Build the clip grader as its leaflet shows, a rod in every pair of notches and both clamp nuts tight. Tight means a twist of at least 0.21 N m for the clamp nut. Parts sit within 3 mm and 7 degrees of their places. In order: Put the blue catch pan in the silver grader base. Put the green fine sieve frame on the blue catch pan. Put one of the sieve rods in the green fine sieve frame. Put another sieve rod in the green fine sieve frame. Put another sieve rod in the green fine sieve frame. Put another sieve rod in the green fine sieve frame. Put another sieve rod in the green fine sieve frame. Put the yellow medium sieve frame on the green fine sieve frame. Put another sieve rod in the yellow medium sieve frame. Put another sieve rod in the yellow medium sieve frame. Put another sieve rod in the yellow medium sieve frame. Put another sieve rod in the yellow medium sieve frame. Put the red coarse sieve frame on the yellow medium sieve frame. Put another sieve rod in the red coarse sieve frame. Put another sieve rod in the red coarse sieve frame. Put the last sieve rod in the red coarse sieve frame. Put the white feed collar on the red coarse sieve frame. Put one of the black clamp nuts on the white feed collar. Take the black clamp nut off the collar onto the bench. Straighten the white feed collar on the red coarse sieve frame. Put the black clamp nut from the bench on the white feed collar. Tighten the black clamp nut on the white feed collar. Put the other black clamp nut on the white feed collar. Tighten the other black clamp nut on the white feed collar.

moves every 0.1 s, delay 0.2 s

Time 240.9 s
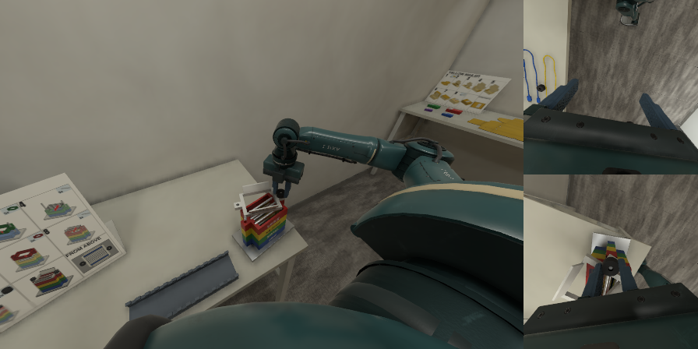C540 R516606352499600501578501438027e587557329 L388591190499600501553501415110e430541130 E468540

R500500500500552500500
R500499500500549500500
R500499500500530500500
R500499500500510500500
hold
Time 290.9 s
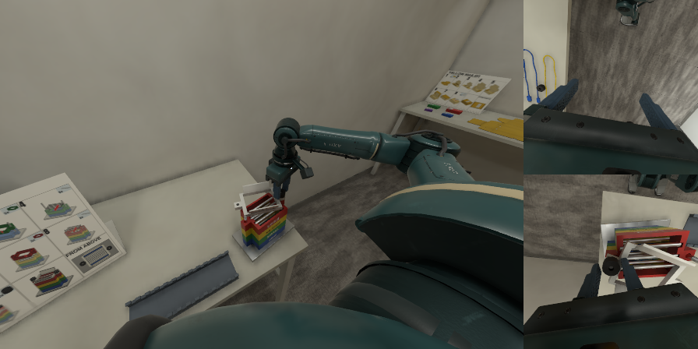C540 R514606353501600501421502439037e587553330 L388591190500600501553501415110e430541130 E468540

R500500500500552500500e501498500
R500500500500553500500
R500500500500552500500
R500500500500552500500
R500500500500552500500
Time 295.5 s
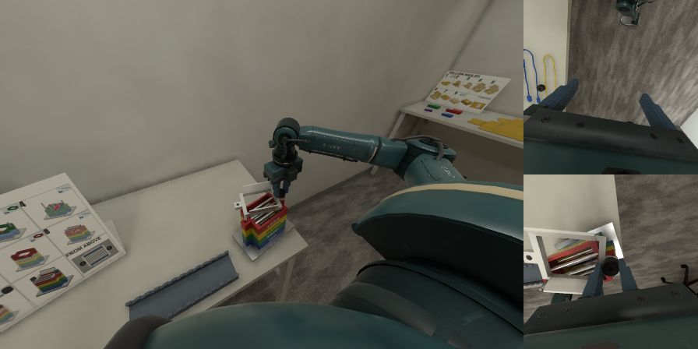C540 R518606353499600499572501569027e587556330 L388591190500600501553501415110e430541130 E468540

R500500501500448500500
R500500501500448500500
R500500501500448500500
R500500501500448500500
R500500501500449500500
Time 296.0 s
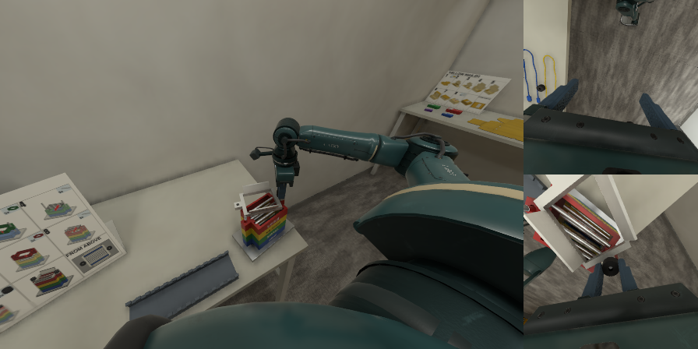C540 R517606355501600499482502598027e587554330 L388591190500600501553501415110e430541130 E468540

R500500501500448500500
R500500501500447500500
R500500501500447500500
R500500501500448500500
R500500501500448500500
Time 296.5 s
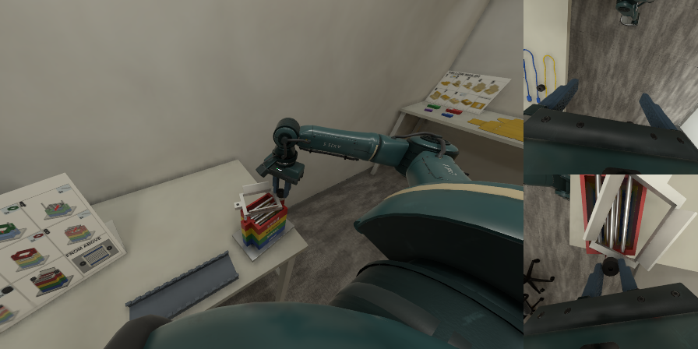C540 R515606355502600500408502540027e587554330 L388591190500600501553501415110e430541130 E468540

R500500501500447500500e502496500
R500500501500447500500
R500499501500447500500
R500499501500448500500
R500499501500457500500
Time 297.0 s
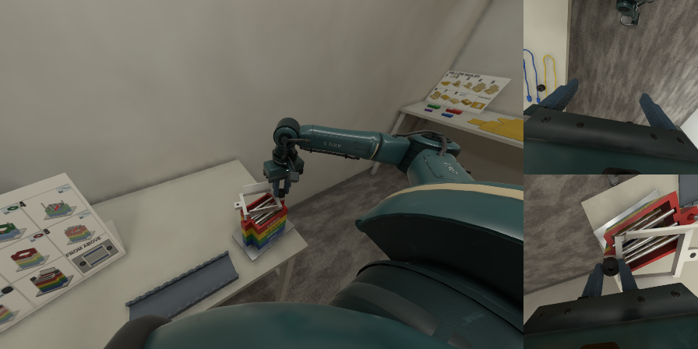C540 R514605353501600501416501446027e587553330 L388591190500600501553501415110e430541130 E468540

R500500501500479500500
R500500501500494500500
hold
hold
R500500501500500500515
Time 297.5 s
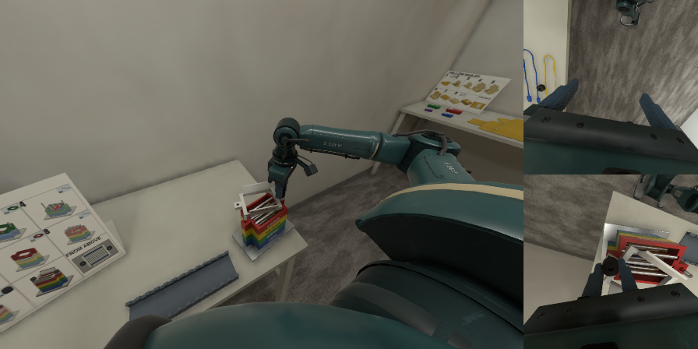C540 R514605353500600501451501413027e587553330 L388591190500600501553501415110e430541130 E468540

R500500501500500500510
hold
R500500500
R500500500500510500500
R500500500500531500500
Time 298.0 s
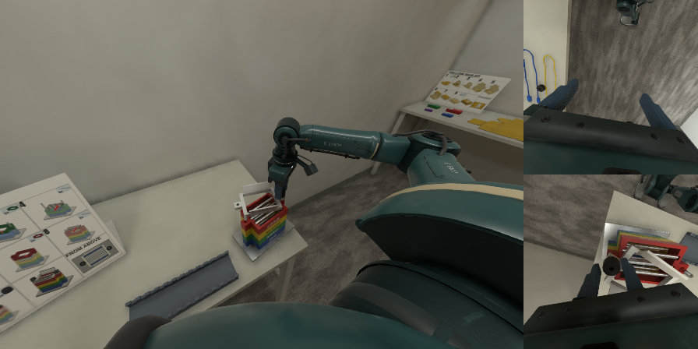C540 R514605353500600501451501413037e587553330 L388591190500600501553501415110e430541130 E468540

R500500500500546500500
R500500500500551500500
R500500500500552500500
R500500500500552500500e501498500
R500500500500552500500
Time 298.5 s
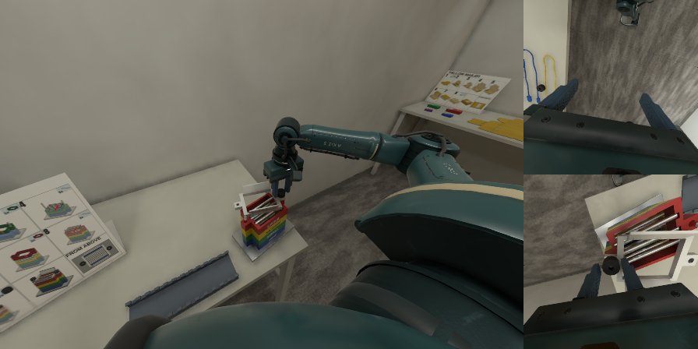C540 R514605354501600501404501473037e587554330 L388591190500600501553501415110e430541130 E468540

R500500500500552500500
R500500499500552500500
R500500499500553500500
R500501500500552500500
R500501500500552500500
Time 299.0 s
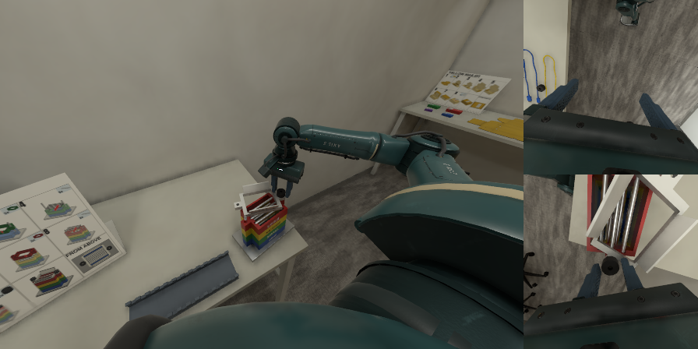C540 R516605355502600499424502566037e587554330 L388591190500600501553501415110e430541130 E468540

R500500500500552500500
R500500500500551500500
R500500500500552500500
R500499500501552500500e501498500
R500499500501551500500
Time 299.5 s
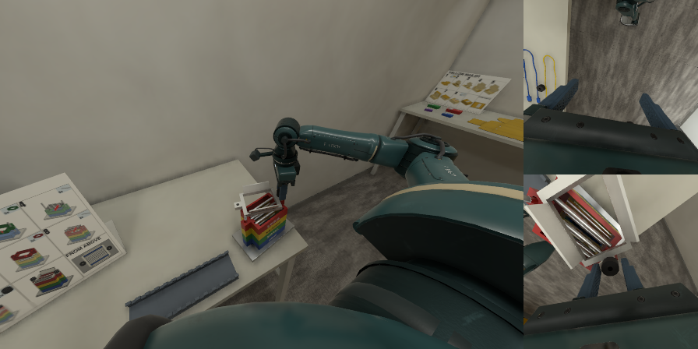C540 R517605355500600498513502599037e587555330 L388591190500600501553501415110e430541130 E468540

R500500501500552500500
R500501500500552500500
R499500500500552500500
R499500500500552501500
R500500500500552500500
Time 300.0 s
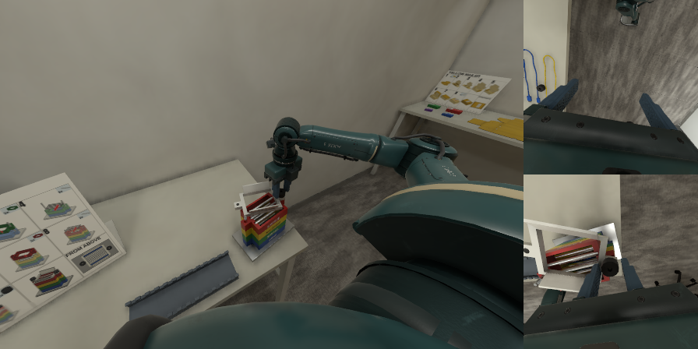C540 R517605353499600499589501545037e587555330 L388591190500600501553501415110e430541130 E468540

R500500500500552500500
R500500500500552500500
R500500500500551500500
R500500500500552500500e500499500
R500500500500552500500
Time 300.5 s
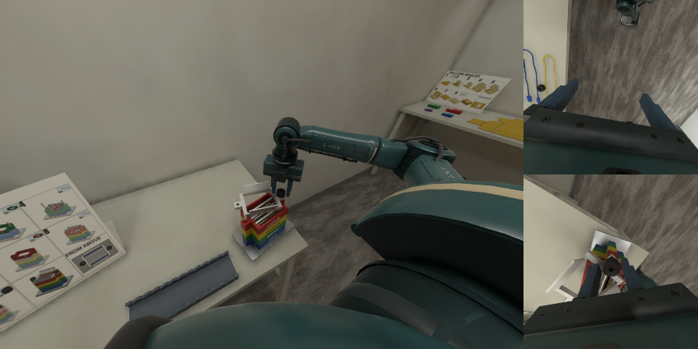C540 R516605352498600501587502451037e587557329 L388591190500600501553501415110e430541130 E468540

R501500500500552500500
R501500500500542500500
R500500500500522500500
hold
hold
